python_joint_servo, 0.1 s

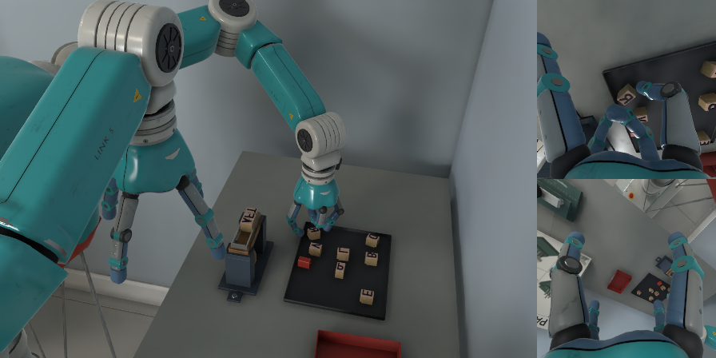R joints 102 10 -47 84 95 -115 6, 349 66 323, 0 0 -100, 0 100 0, 126, tips 0 -73 123, 72 0 123, 0 72 123, -72 0 123. L joints 52 89 -72 107 -92 65 73, 387 466 27, 0 0 -100, 74 67 0, 40, tips 0 26 123, 99 0 106, 0 -27 123, 17 0 87. Torso joints 405. Camera 644 -274 704, -35 73 -58, 90 44 0
right.servo_j([1.772, 0.179, -0.821, 1.462, 1.650, -2.009, 0.111])
right.gripper.move(0.126)
right.move_thumb(0.000, -0.073, 0.123)
right.move_index(0.072, 0.000, 0.123)
right.move_middle(0.000, 0.072, 0.123)
right.move_ring(-0.072, 0.000, 0.123)
left.servo_j([0.914, 1.553, -1.259, 1.867, -1.606, 1.132, 1.275])
left.gripper.move(0.040)
left.move_thumb(0.000, 0.026, 0.123)
left.move_index(0.099, 0.000, 0.106)
left.move_middle(0.000, -0.027, 0.123)
left.move_ring(0.017, 0.000, 0.087)
torso.move(0.405)

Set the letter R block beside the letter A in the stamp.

left.servo_j([0.907, 1.551, -1.261, 1.869, -1.619, 1.121, 1.281])
left.move_index(0.098, 0.000, 0.106)
left.move_middle(0.000, -0.026, 0.123)
